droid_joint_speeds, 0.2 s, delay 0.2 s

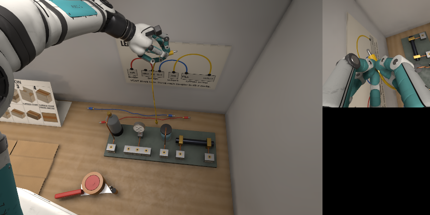R joints -14 29 90 -56 56 -79, 730 -16 600, 42 -61 -67, -37 56 -74, 10, tips 0 -12 144, 9 -4 143, 10 9 144, -10 9 145, -9 -4 143. Torso joints 954. Base. Camera 235 -199 1069, 49 19 -85, 37 -93 0

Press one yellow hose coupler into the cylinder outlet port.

[0.00, 0.00, 0.00, 0.00, 0.00, 0.00, 1.00, 0.000, 0.000, 0.000, 0.000, 0.000, 0.000, 0.000, 0.000, 0.000, 0.000, 0.000, 0.000, 0.000, 0.000, 0.000, 0.000, 0.000, 0.000, 0.00]
